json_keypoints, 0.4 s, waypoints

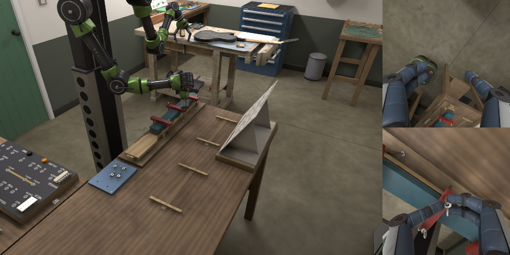R 437 103 969, -7 9 -99, 64 -76 -12, 4, tips 0 -12 129, 12 10 130, -12 10 131. L 79 701 1147, 0 0 -100, 87 50 0, 71, tips 0 45 145, 12 -43 146, -12 -44 146. Base. Camera 1129 -1088 1787, -39 72 -57, 88 48 2
{"right": {"points": [445.6, 92.5, 1088.7, 429.2, 112.7, 970.9, 444.8, 94.2, 968.1], "thumb": [0.0, -11.6, 129.4], "index": [11.5, 9.9, 130.4], "middle": [-11.5, 9.9, 130.7]}, "left": {"points": [79.2, 700.3, 1267.2, 118.5, 723.4, 1147.2, 39.2, 677.9, 1147.3], "thumb": [0.0, 45.1, 145.4], "index": [11.5, -43.1, 146.2], "middle": [-11.5, -43.8, 146.3]}, "base": [0.0, 0.0, 0.000]}

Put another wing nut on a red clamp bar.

{"right": {"points": [445.0, 92.2, 1083.7, 429.9, 110.8, 965.6, 442.8, 95.6, 963.3], "thumb": [0.0, -8.1, 127.8], "index": [11.5, 6.5, 128.6], "middle": [-11.5, 5.8, 129.3]}, "left": {"points": [79.0, 700.4, 1267.2, 118.3, 723.5, 1147.2, 39.0, 677.9, 1147.3], "thumb": [0.0, 45.6, 144.9], "index": [11.5, -43.5, 146.2], "middle": [-11.5, -43.4, 146.2]}, "base": [0.1, 0.0, -0.001]}
